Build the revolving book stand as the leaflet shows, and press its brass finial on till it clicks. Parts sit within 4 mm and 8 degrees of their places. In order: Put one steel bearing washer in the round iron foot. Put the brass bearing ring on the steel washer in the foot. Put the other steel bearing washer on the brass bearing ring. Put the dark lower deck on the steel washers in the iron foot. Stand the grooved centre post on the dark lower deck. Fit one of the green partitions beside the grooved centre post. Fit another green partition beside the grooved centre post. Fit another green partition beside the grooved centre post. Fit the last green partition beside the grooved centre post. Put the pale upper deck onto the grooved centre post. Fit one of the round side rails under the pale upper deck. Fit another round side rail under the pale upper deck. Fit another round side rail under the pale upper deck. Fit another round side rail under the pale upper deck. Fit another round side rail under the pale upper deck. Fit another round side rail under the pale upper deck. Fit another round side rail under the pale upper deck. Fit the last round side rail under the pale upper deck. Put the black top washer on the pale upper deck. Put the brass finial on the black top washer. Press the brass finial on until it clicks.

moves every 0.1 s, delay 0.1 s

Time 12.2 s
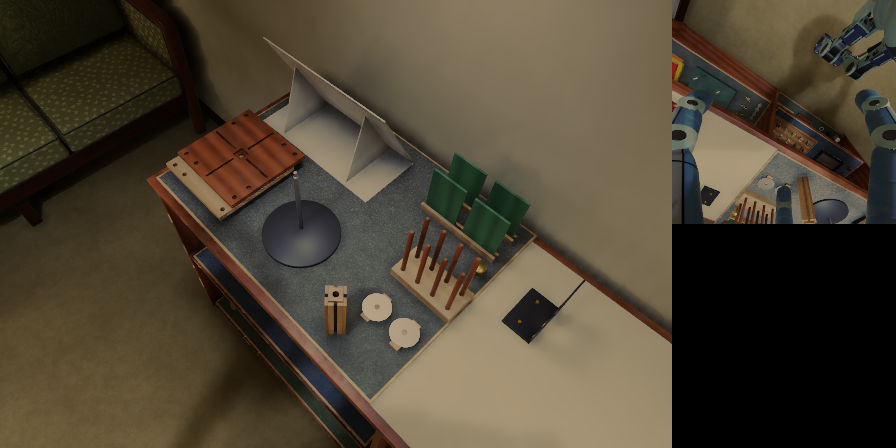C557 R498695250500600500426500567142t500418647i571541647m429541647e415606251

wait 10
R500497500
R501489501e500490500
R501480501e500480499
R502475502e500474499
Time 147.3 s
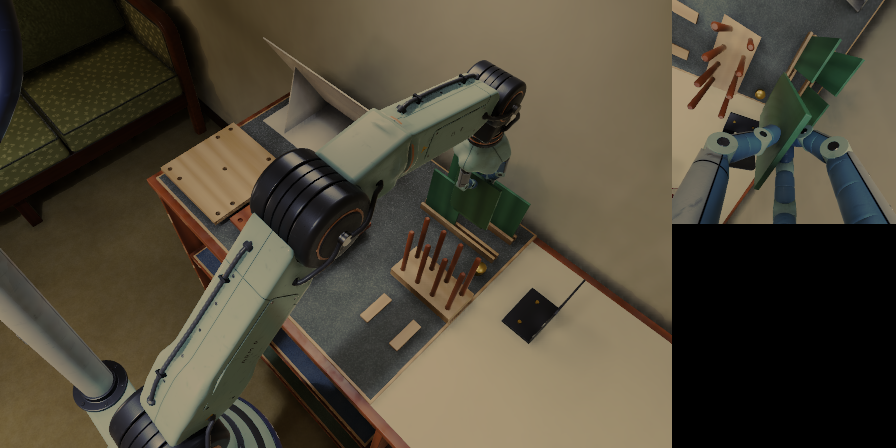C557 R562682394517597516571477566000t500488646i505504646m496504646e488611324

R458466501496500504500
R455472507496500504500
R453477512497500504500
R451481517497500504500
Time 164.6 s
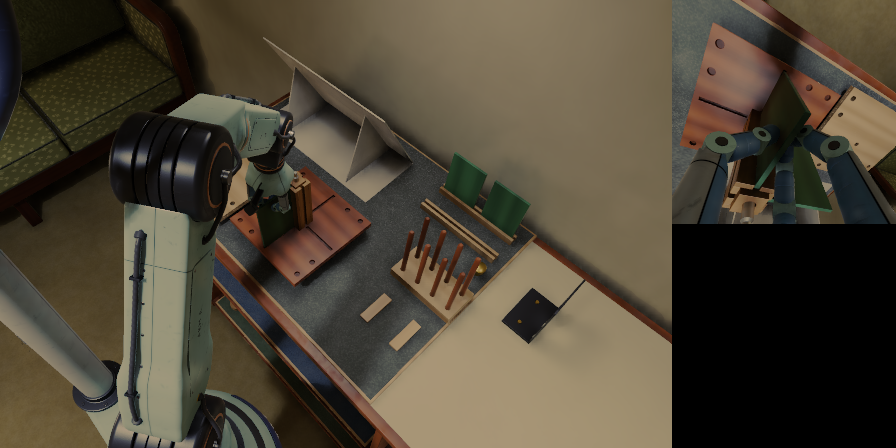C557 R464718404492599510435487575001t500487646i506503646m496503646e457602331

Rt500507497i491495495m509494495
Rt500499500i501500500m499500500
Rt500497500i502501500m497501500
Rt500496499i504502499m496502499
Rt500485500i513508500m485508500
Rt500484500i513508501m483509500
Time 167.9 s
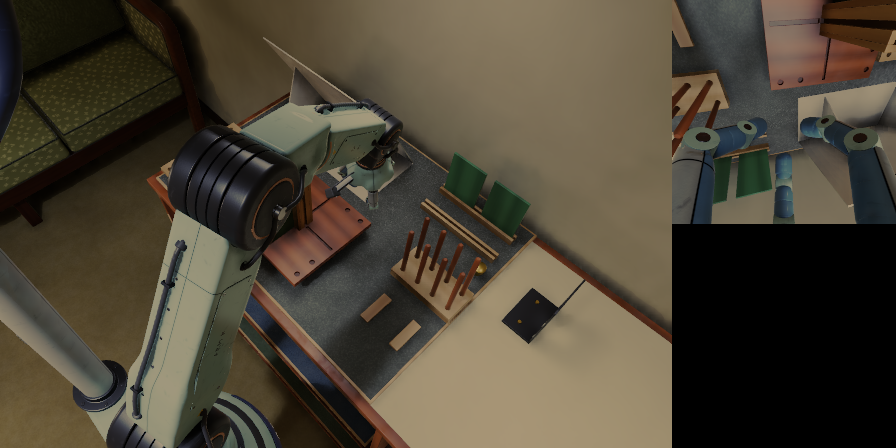C557 R518707406504595530488471595039t500473646i523513646m476514647e474603325

R553509510507521498500
R554509510507521499500
R553509510507520499500
R554509510507520499500
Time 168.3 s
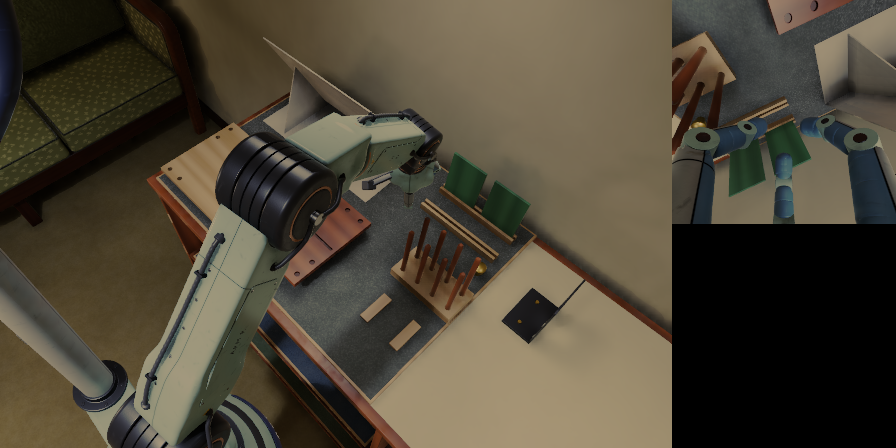C557 R545711411516592536520461590039t500473646i523513646m476514647e486613330

R554509510506520499500
R554509509506519499500
R554510509506518499500
R554510508506517498500
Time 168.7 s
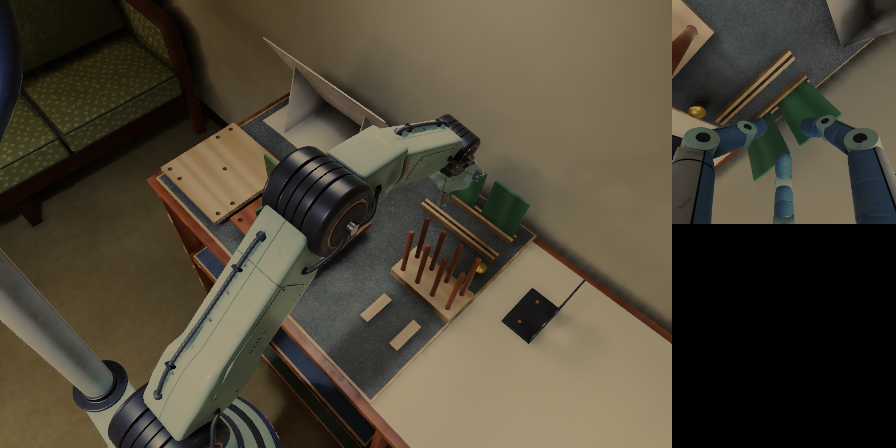C557 R566715415526589538542454579039t500473646i523513646m476514647e494622334

R555510507505516498500
R552509507505514499500
R543508505504511499500
R531506504503507499500
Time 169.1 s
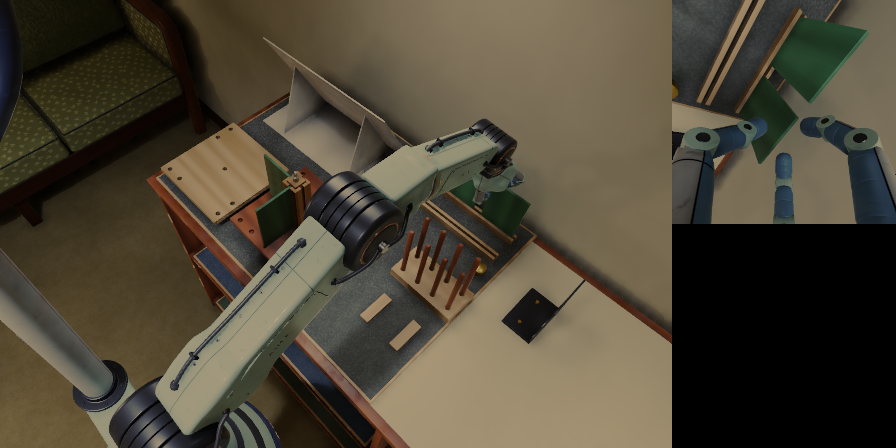C557 R592719418536586537560449562039t500473646i523513646m476514647e507644339

R517503502
R506501501501501499500
hold
hold
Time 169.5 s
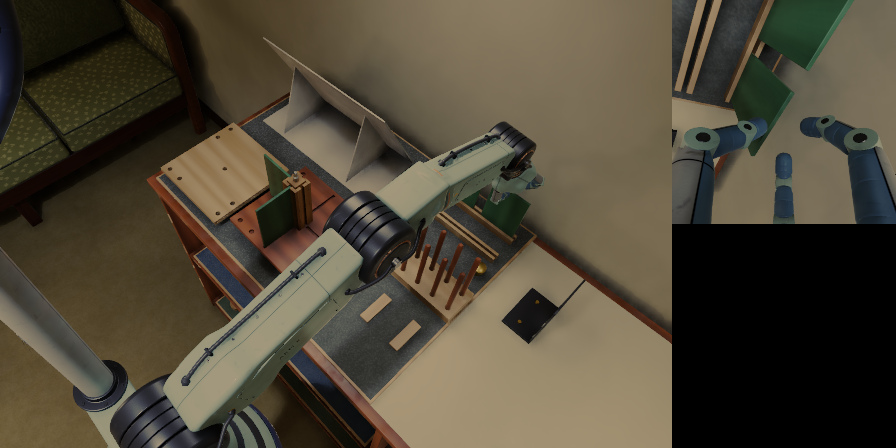C557 R598720418538585537562447558039t500473646i523513646m476514647e510650339

hold
hold
R500503501t500504500i496498500m505498500
R501507501
R502510501500501500500t500504500i496498500m505497500
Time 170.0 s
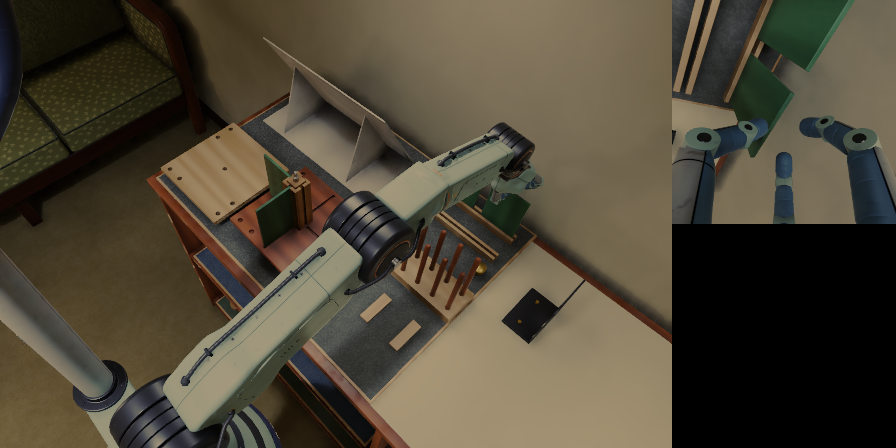C557 R598722419538585537562447558033t500476646i521512646m479512647e510651340

R502510501t500504500i496498500m504497500
R501510502t500504500i496498500m504497500
R501510501t500504500i496498500m505497500
R501510500t500504500i496497500m505497500
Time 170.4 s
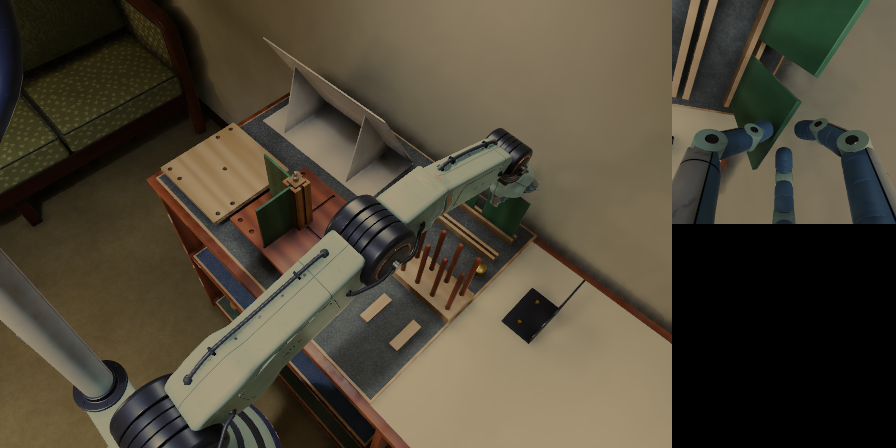C557 R599726419539585536562447558024t500480646i517510647m483510647e510653340

R500509500t500504500i496497500m505497500
R500508500t500504500i496497500m505497500
R500507500t500504500i496498500m505497500
R500506500t500499500i495497500m505497499
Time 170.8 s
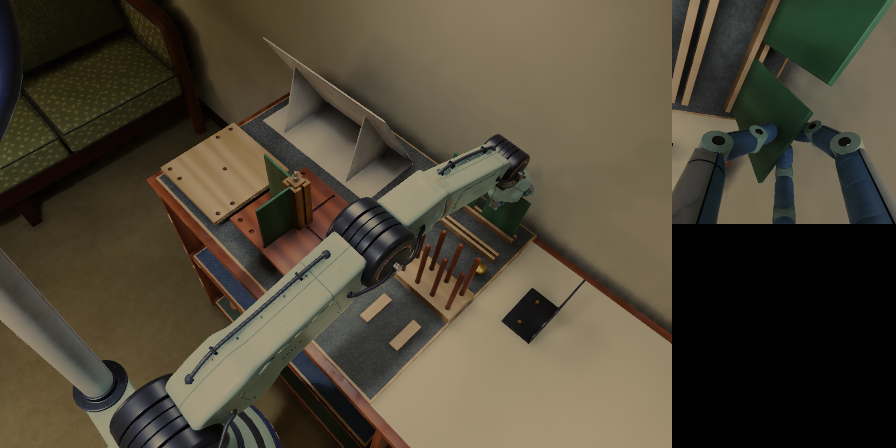C557 R599729419539585536562447557014t500484646i513508647m489507647e511655341

R499506500i495497500m506496499
Ri495496499m506495499
Ri495496499
Ri498498499m502498499
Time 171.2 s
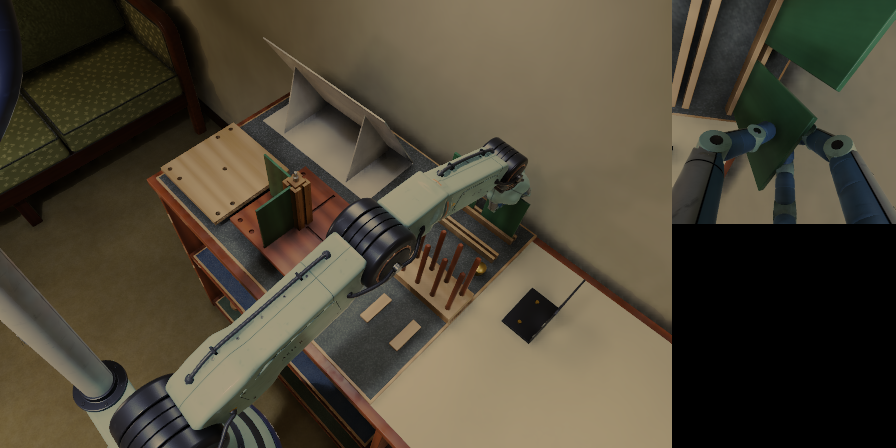C557 R599731419539585536562447558008t500481647i508505647m494505648e511656341

Rt500507497i492495495m508494494
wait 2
R501491501m507495496
R501481501
R500472500
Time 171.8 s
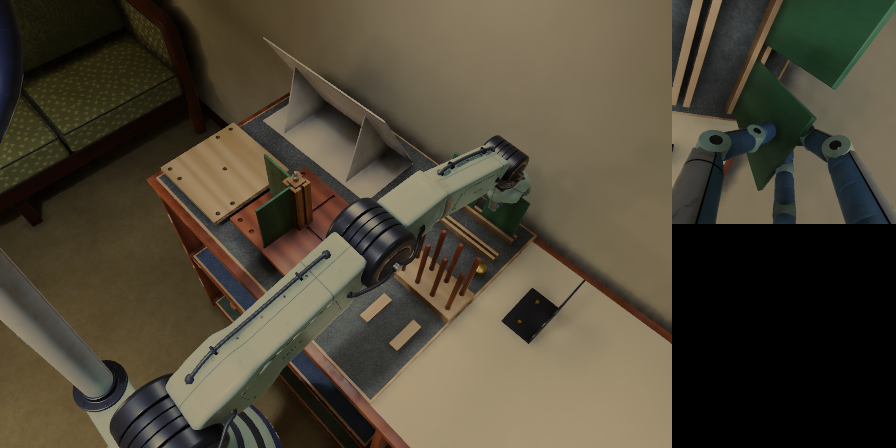C557 R599729419538585536562447558006t500482646i507504646m494504646e511656341

R497468497500501500500
R490465489499505501500
R482461482498510502500t500506498i492496496m508496495
R473461480497514503500i491495495m509495494
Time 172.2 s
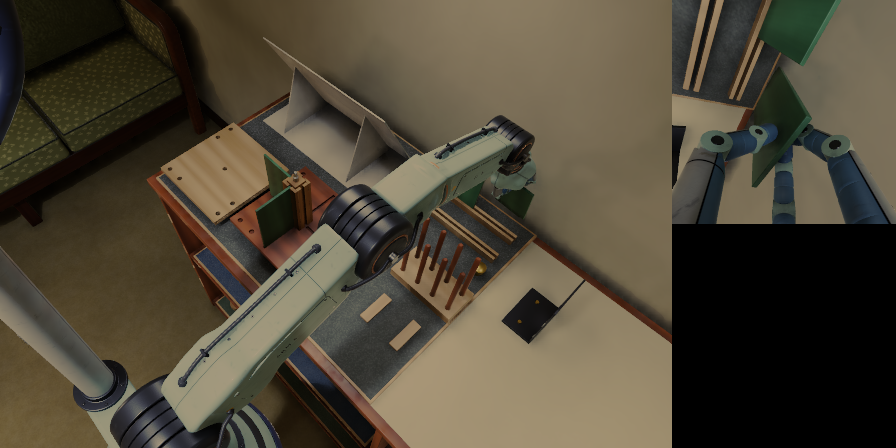C557 R596715416540585534566448555004t500484645i507503646m495503646e508646339

R466464482496517505500t500507497i490495494m510494493
R459470490496519506500t500508497i489494494m511494493
R454476499496520506500t500509496i488494492m512493492
R450481505497522507500i487493492m513493492
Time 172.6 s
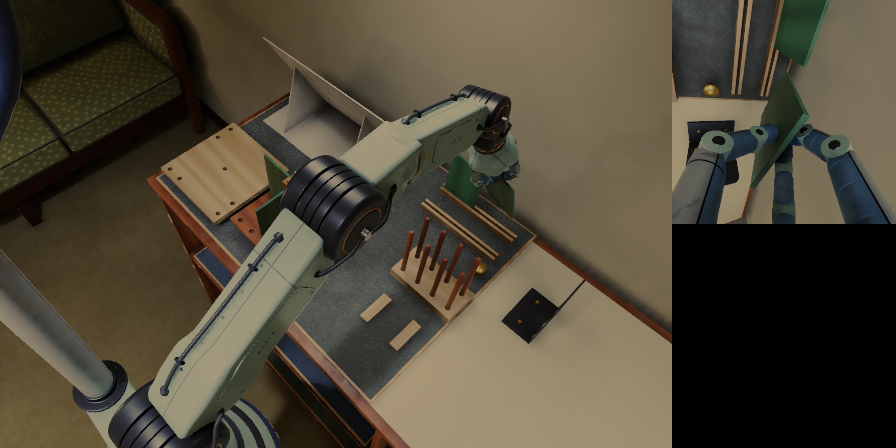C557 R580700410540589520581455538003t500485646i506503646m495503646e497627336

R449484509497523507500t500510495i486493491m514492491
R449487511498523508500t500511495i485492491m515491490
R450490513499524508500t500512494i484492489m516491488
R449491514499524508500t500513494i483491489m517490488
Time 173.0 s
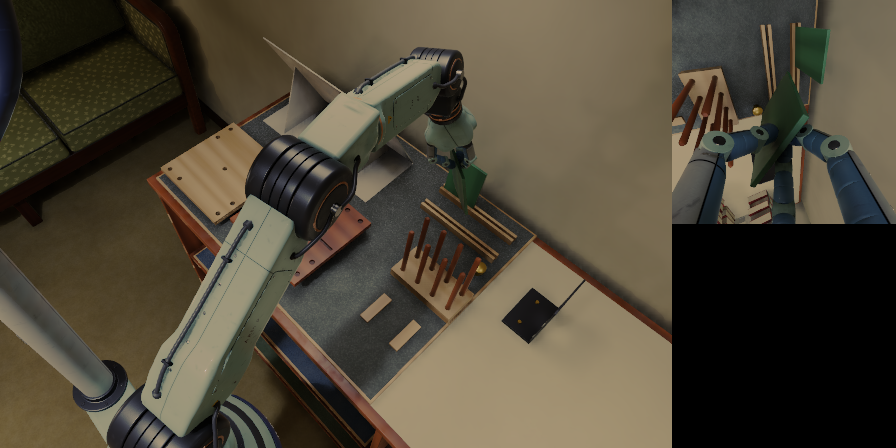C557 R556693414534594503594466505002t500485646i506503646m495502646e485622341

R448491514500524509500t500513493i482491487m518490487
R449490514501524509500t500514493i481490487m519489486
R449489513501524508500t500515492i480489486m520489485
R449489513502523508500i479489485m521488484
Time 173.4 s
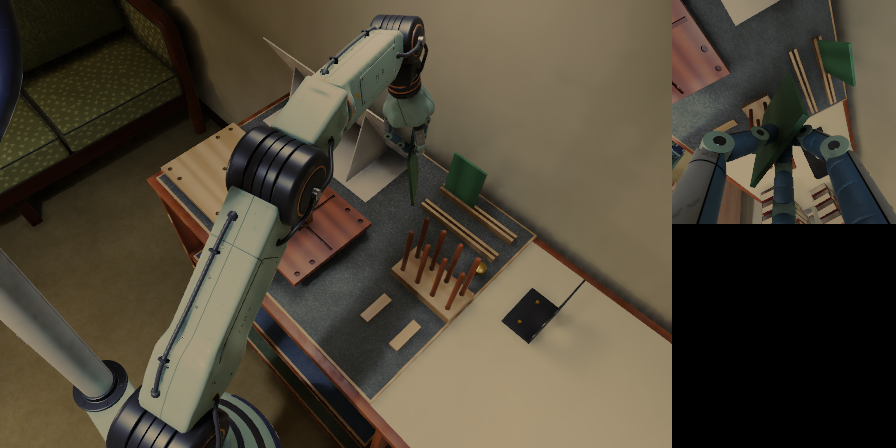C557 R533689419522597494593478471002t500486646i506502646m495502646e479623346

R449488513503523508500t500516491i479489484m522488483
R449487512503522507500t500517491i478488483m523487482
R450486511503520506500t500518490i477488482m524487481
R450484510503518505500i476487481m524486480
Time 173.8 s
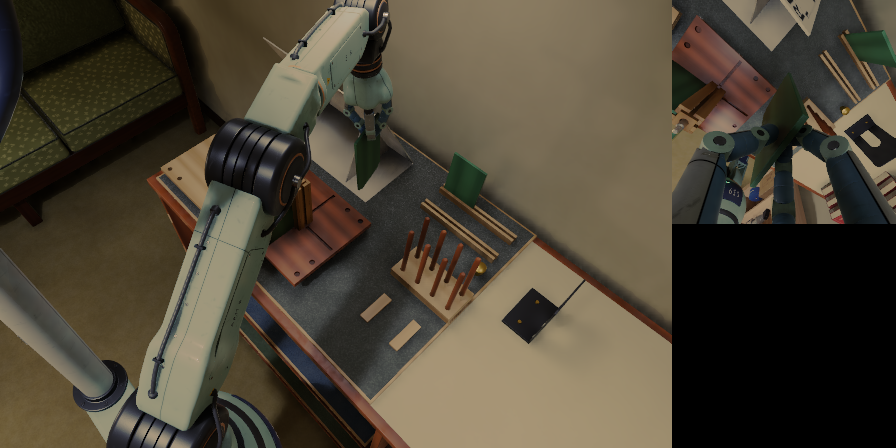C557 R511683424510599494581488442001t500486645i506502646m495502646e472621348

R452484508503516505500t500519489i475487480m525486479
R460486506503512504500t500520488i474486479m526485478
R472490505502508503500i474486478m527485477
R486494503t500521488i473485477m528484476
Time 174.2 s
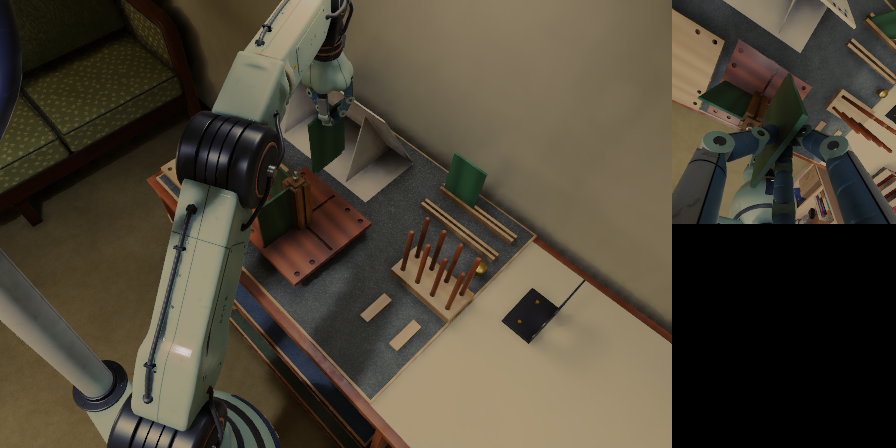C557 R494677427504600496569494428001t500486645i506502646m496502646e465617346

R496499501500501501500t500522487i472485476m528484475
R500500500i471484475m529484474
Rt500523486i471484474m530483473
R500501500t500524485i470484472m530483471
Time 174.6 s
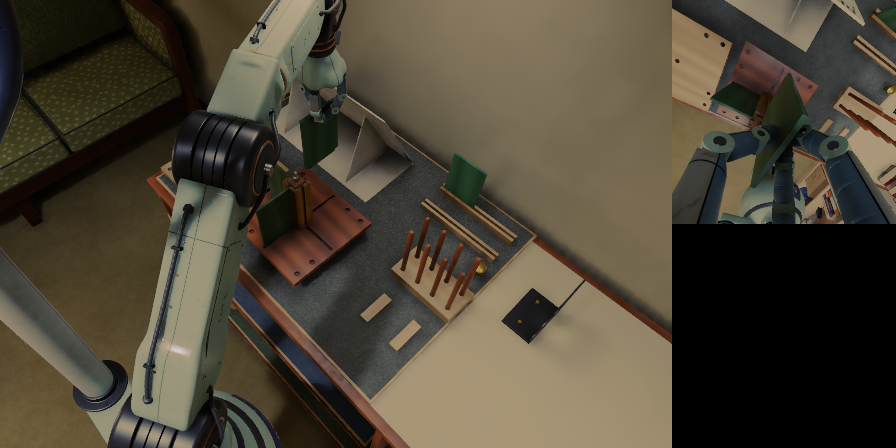C557 R492677427503600496568495427000t500486645i506502645m496502646e465617347

R498505498498501501500t500525484i469483471m531482470
R497509497496501502500
R498511498
R499510499499500500500
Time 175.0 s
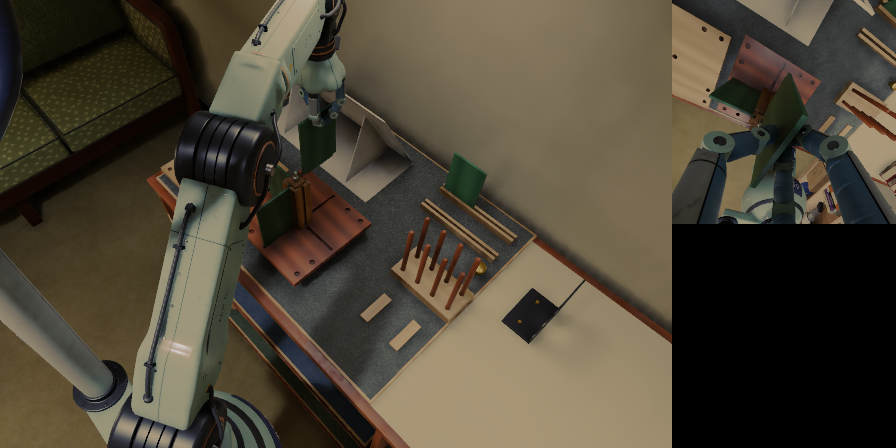C557 R492679427502600493568494427000t500486645i505502645m496502646e465618348

R500508499
R500506500
R500504500
hold
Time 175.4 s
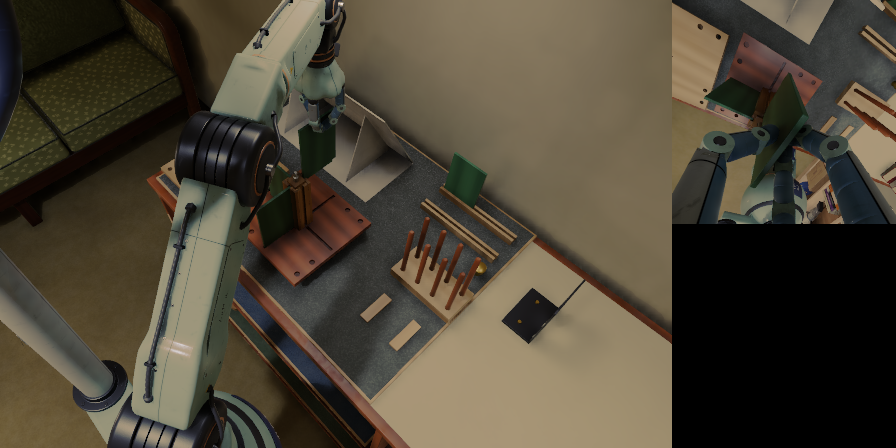C557 R492683426502600492567493427000t500486645i505502645m496502646e465618348

hold
hold
R500514500
R500529500
R500537500500500499500
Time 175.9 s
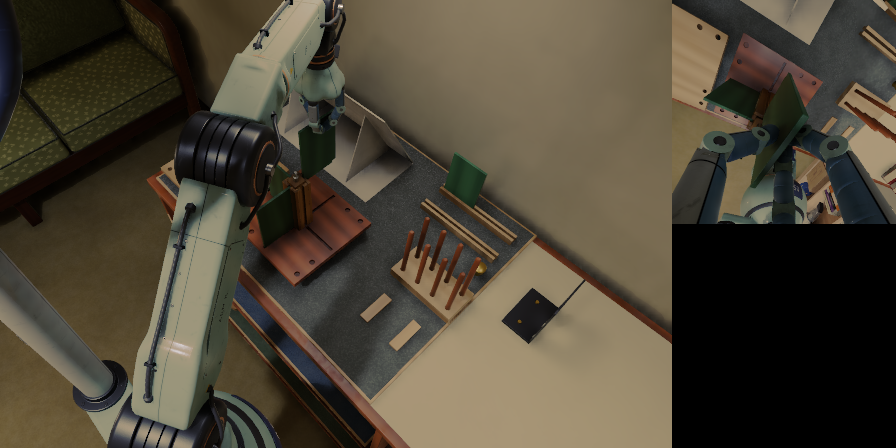C557 R491687426502600492567493427000t500486645i505502645m496502646e465619348

R500539500501500499500
R499539500
R499540499501500499500
R499537500
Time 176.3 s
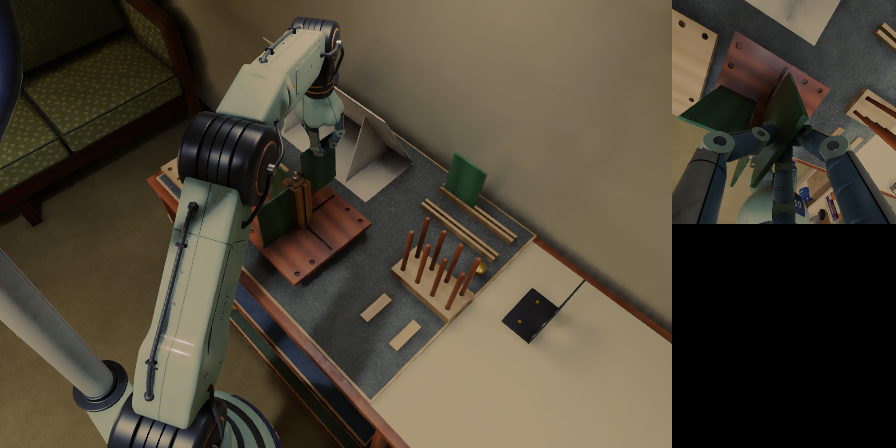C557 R491702426503600493567493426000t500486645i505502645m496502646e465620349

R499533500
R500524500
R500514500
R500508500499500501500
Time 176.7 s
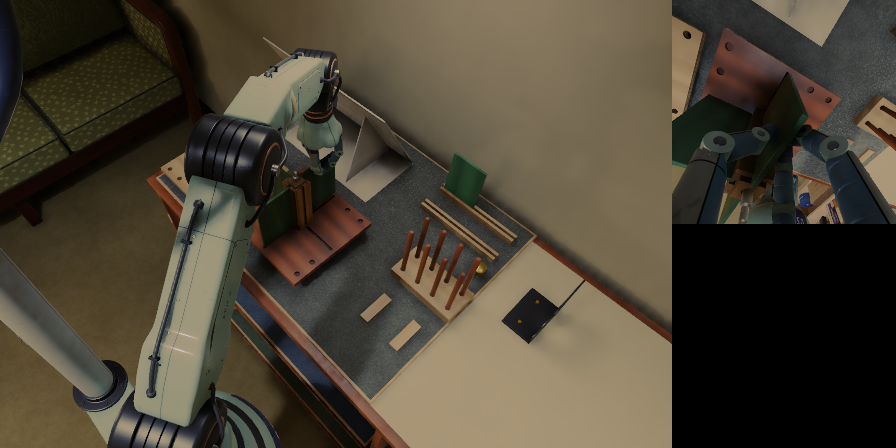C557 R491717426503600493567493426000t500486645i505502645m496502646e466624352

R500506500499500502500
hold
hold
hold
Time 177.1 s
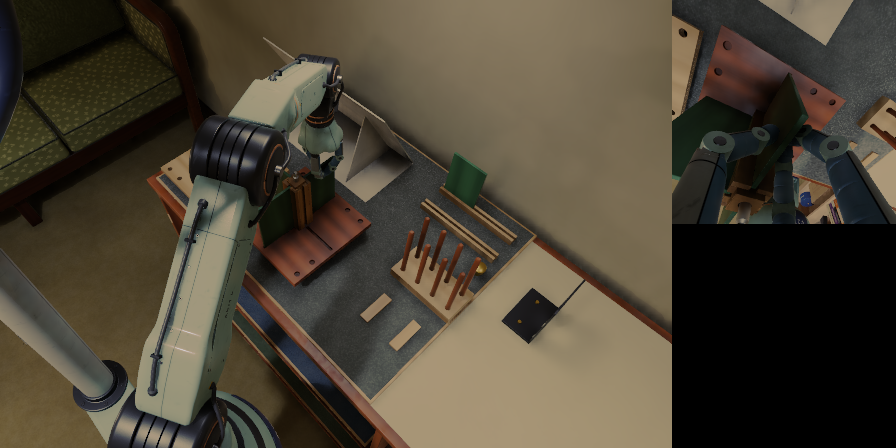C557 R491719426502600492567493427000t500486645i505502645m496502646e467625353

Rt500513493i483491487m518490487
Rt500501500i499500500m501500500
Rt500498500i502501500m498501500
Rt500496500i503502500m497502500
Rt500489500i512506500m487507500
Rt500485500i514508500m484509500
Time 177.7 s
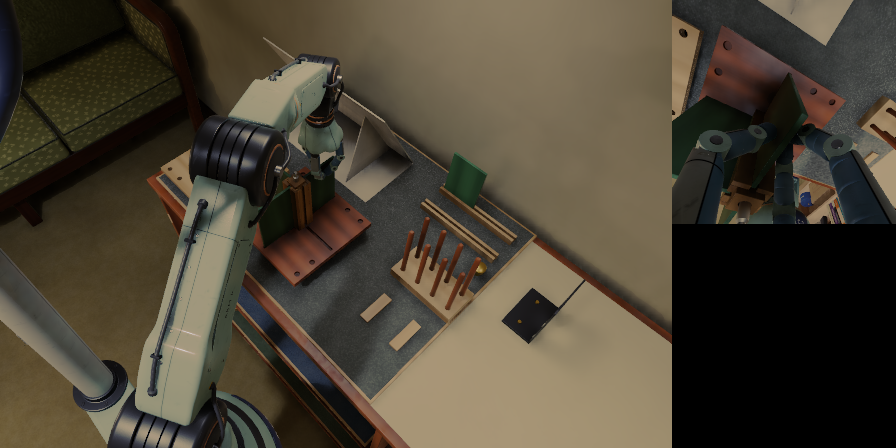C557 R491719426502600492567493426012t500480646i510505646m491505646e467625353

Rt500491500m486508500
Rt500500501
hold
Ri501501500m499500500
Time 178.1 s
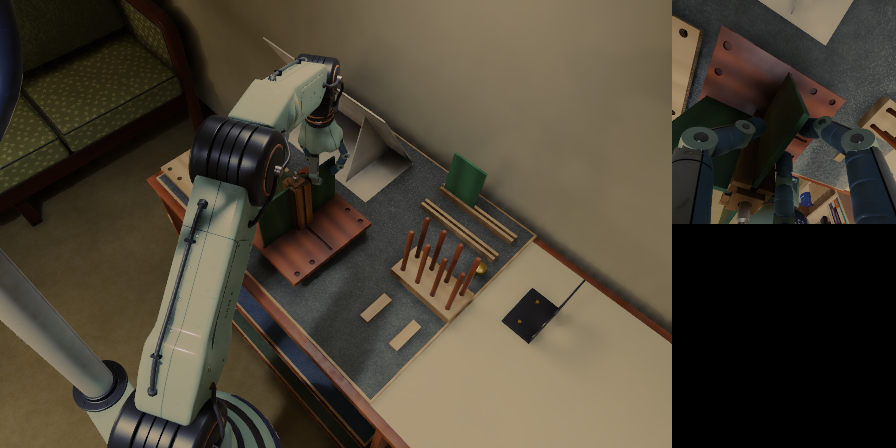C557 R491719426502600492567493426036t500474647i522512646m478513646e467625353

hold
hold
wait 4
R501485500t500498500i502501501m499501501
R504471501500499500500
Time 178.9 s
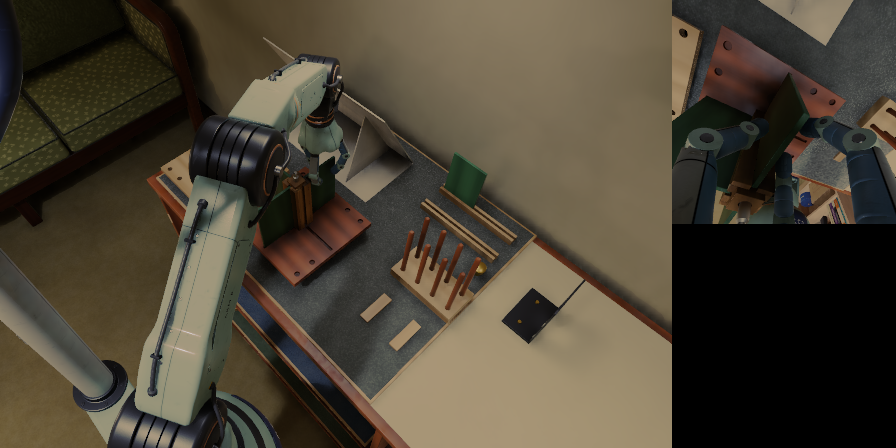C557 R491716426502600492567493427036t500474647i522512646m477513646e467624352

R517467504500493498500i501501500m499501500
R532472507499487495500
R543482508499481493500
R548493507500477492500
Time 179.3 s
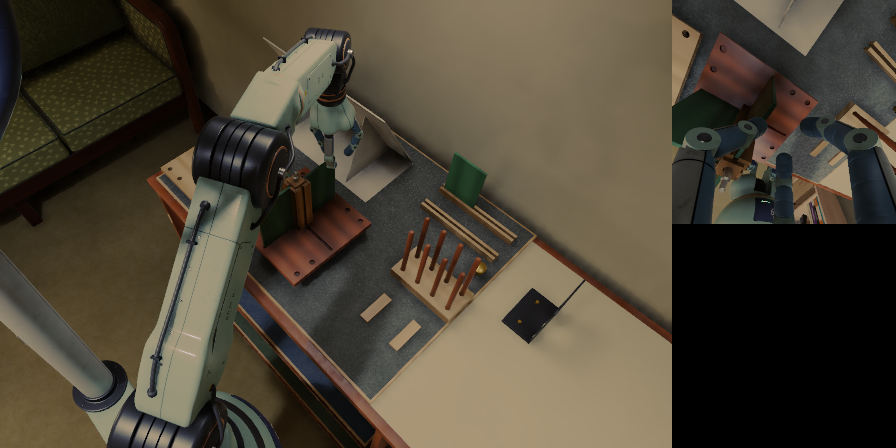C557 R504704429509599493579488440039t500473647i523513646m476514646e470626352

R549500506501475491500
R549503506501474490500
R550505506500473490500
R548507505500472490500
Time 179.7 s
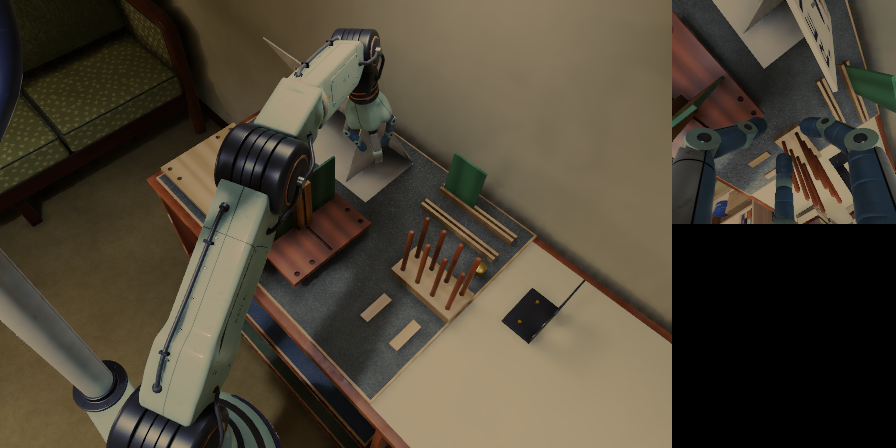C557 R526705432523597500594477474039t500473647i523513646m476514646e476630353

R546509505501472489500
R547510505501471489500
R547512505501471490500
R547514505501472490500
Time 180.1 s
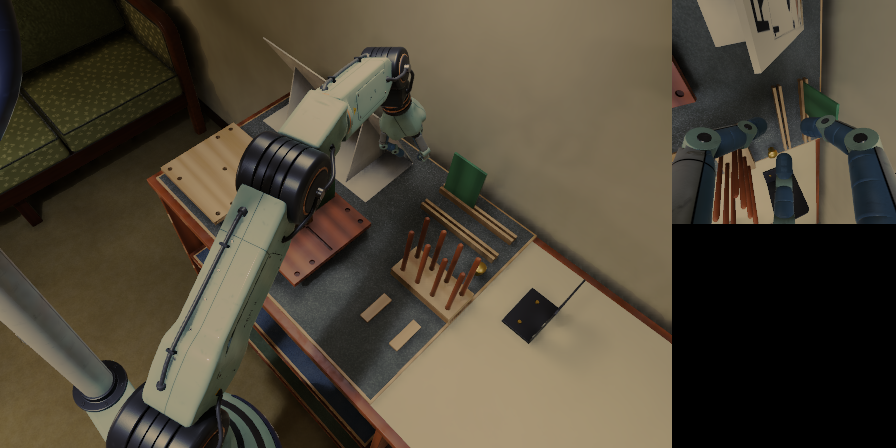C557 R544709434534593511593465509039t500473647i523513646m476514646e481632352

R548515505501473490500
R549516505501473490500
R548517505501476491500
R546517505501479492500
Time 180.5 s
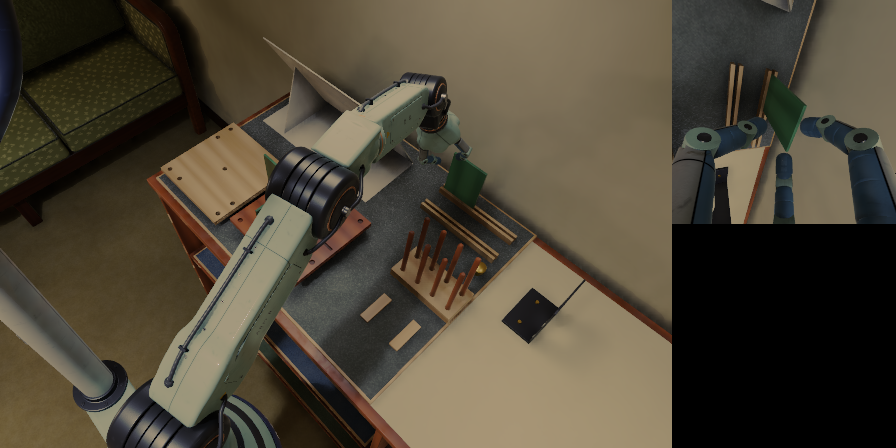C557 R565715436539588527577453544039t500473647i523513646m476514646e490638350

R538515504501484494500
R527511503502489496500
R514506502501494498500
hold
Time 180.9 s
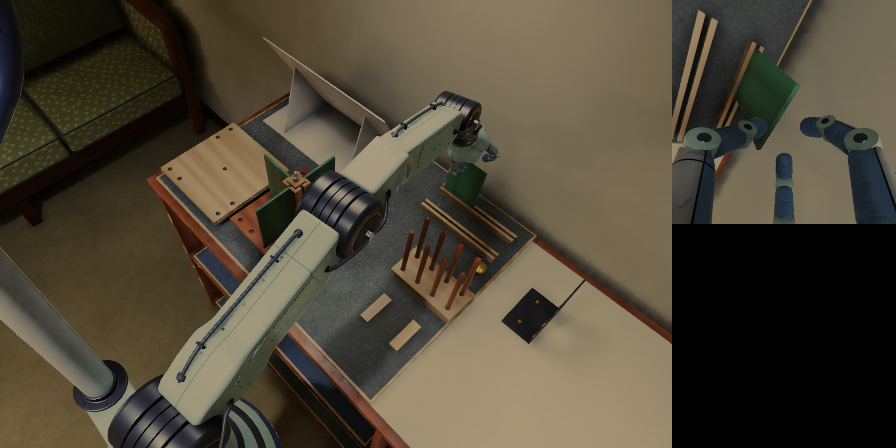C557 R579721438538585536562448558039t500473647i523513646m476514646e500652350

hold
R500500500
R500501500t500506500i496498500m504498500
R501504501
R502507501t500506500i496498500m504498500
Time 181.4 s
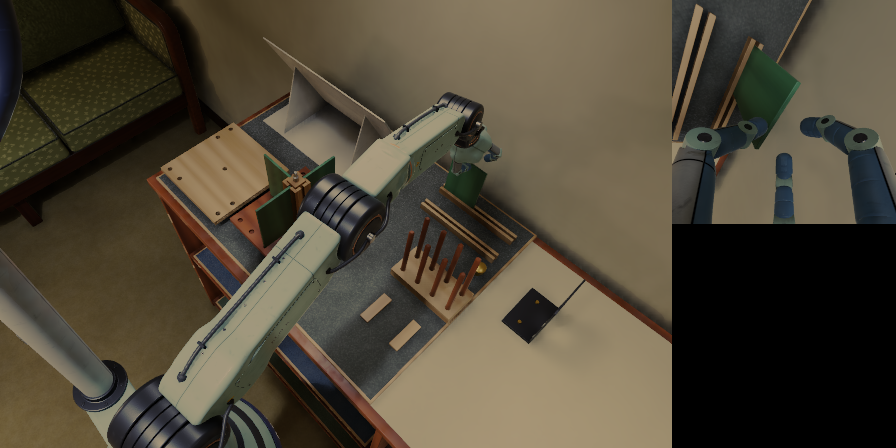C557 R580721438539585536562447558034t500476647i522512646m478513647e500653350

R502509501500501500500t500506500i496498500m504497500
R502510501t500506500i496498500m504497500
R501510501t500506500i496498500m504497500
R501510501t500506500i496498500m504498500
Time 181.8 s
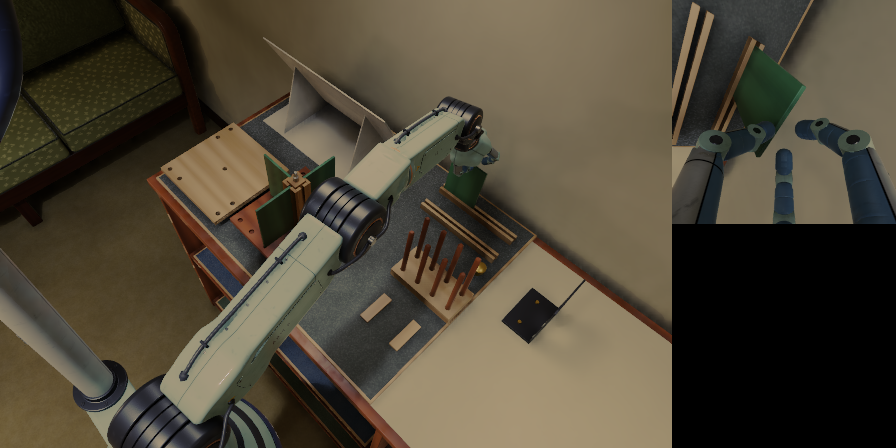C557 R580724439539585536562447558024t500482647i518510646m482510647e501656350

R501510500t500506500i496498500m504498500
R500510500t500506500i496497500m504498500
R500509500t500500499i496497500m500499500
R500509501t500499499i495495499
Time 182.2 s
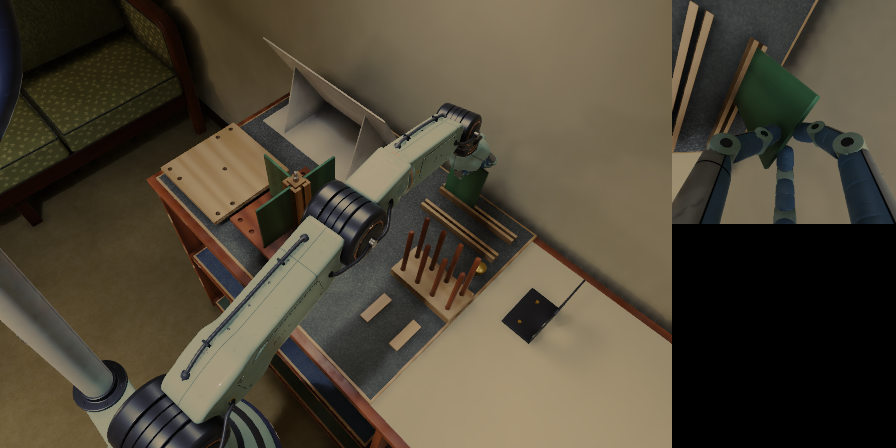C557 R581728439539585536562447558015t500489647i514510647m486510647e501658351

R500509501i495494499
R500507501i495494499
Ri495494499
Rt500505497i493493495m507495496
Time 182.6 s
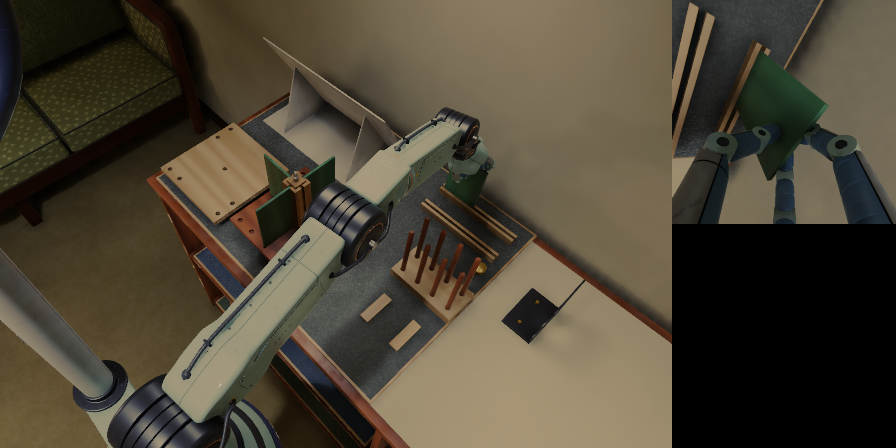C557 R580731439539585536562447558014t500486647i510509648m485510647e501660351

Rt500506497i493493495m508494496
Rt500507497i493493495
Ri496493497m504496498
Rt500506498m504496498
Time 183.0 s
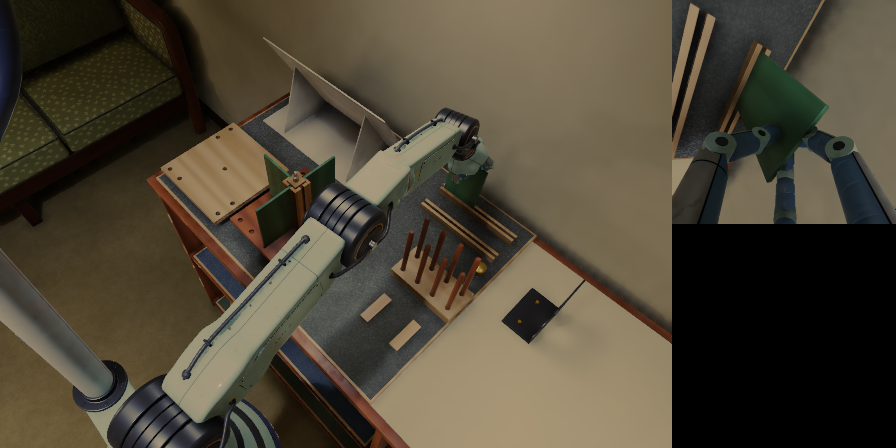C557 R580731439539585535563448558009t500487646i507508646m489509645e501660351

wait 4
R501492500
R501483500
R501474501
R497471500
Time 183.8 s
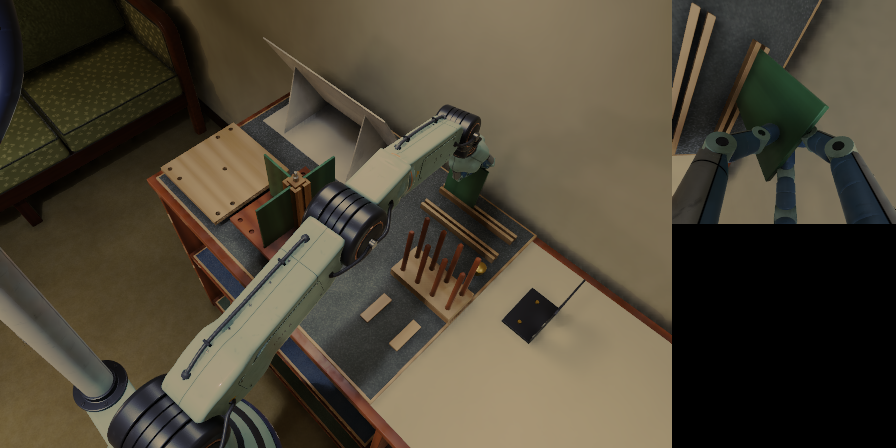C557 R580728439538585535563448558009t500486647i507507646m490508645e501658351

R484471494500500501500i496495497
R470473487498500502500t500506497i495496496m503497498
R461474483497500503500t500507497i494495496m504496498
R457477482496500505500t500508497i494494496m505495497
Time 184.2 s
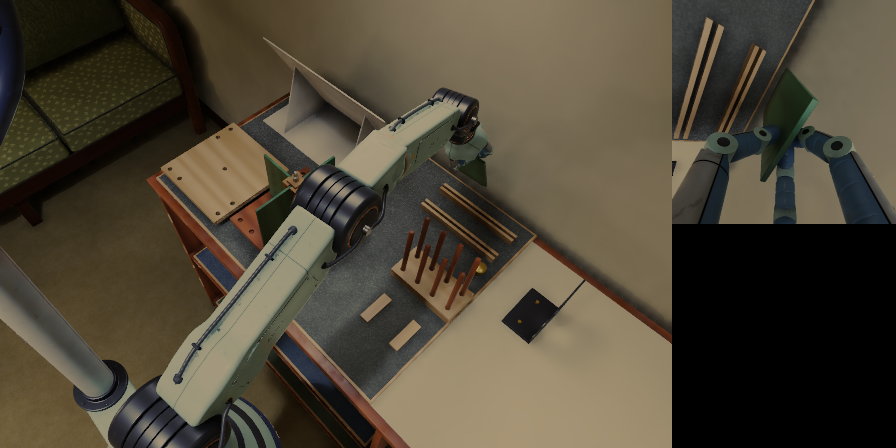C557 R574716436538586535563449558005t500488646i505506645m491507644e497643348

R457479482495500506500t500509496i493493495m506495496
R457478482494500506500t500510495i492493494m507494495
R456478482494500506500i491492494m508494495
R457478481494500507500t500511495i490492493m509494495
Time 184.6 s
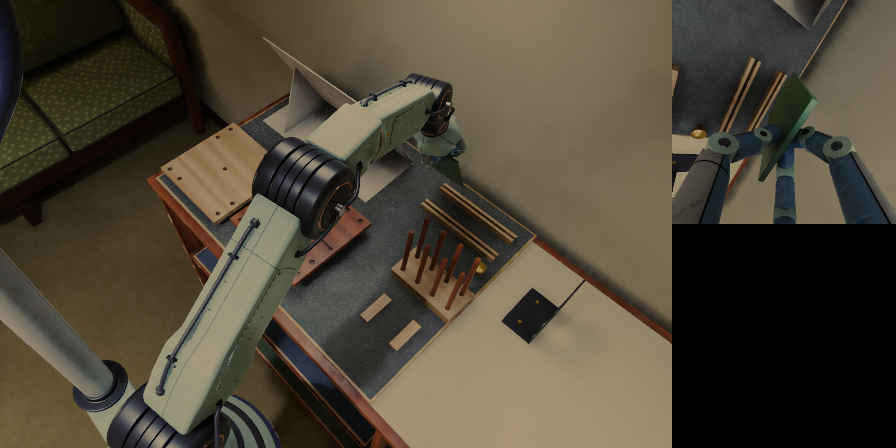C557 R553705427531591529566458562003t500488646i505505645m492506644e484620340

R457479480493500508500t500512494i489491492m510493494
R457478480493500507500t500513493i488490491m510492493
R457479480493500507500t500513493i487490491m511492493
R458479479493500507500t500514492i486489490m512491491
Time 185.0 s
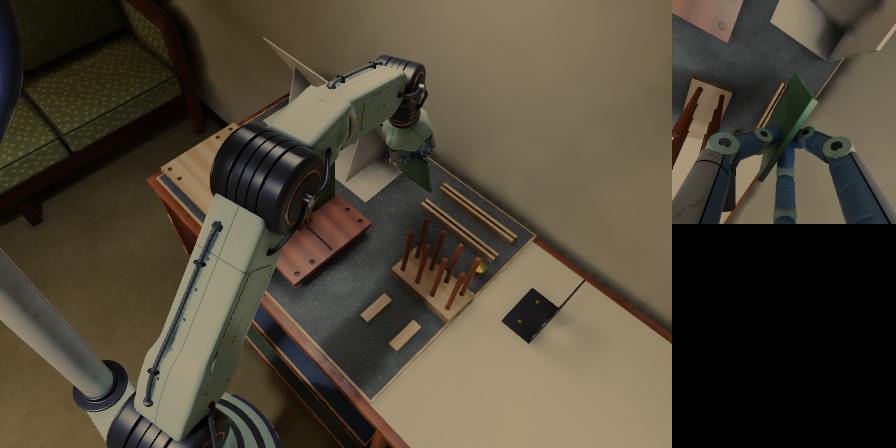C557 R536697419523595522569468565003t500489646i505505645m493506644e478612335

R458479479493500507500
R458479478494500507500t500516491i485488488m514490490
R458480480494500507500i484488487m515490489
R457480481494501507500t500517490i483487487
